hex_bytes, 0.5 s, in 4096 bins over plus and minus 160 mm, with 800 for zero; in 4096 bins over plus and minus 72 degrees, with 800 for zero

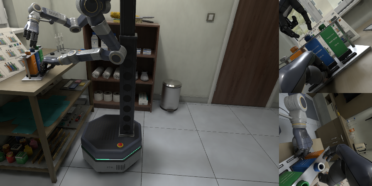R -672 245 1112, -29 94 -18, 49 -1 -87, 42, tips 15 18 124, 24 75 125, 6 75 125, -9 41 66, -21 39 59. L -618 409 1102, -58 82 0, 82 58 1, 0, tips 12 -48 121, 21 -48 125, 4 -53 127, -12 -47 121, -28 -49 110. Base. Camera 1199, 2 45 89, 100 -5 0

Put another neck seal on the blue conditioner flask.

7FF8058677E97C975691B800800800800800800800800800800800800800800800800800800800800800FFF800800800800800800800800800800800800800800800800800800
